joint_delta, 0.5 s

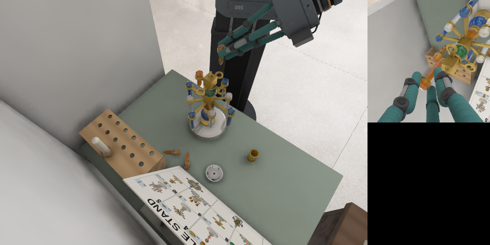R joints -88 81 24 137 -94 64 49, 356 -42 333, 12 -78 -61, -8 61 -79, 26. Torso joints 876. Base. Camera 792 -32 706, -48 -17 -86, -21 97 -7

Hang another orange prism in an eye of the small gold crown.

R484498579488460516583498 B500500500
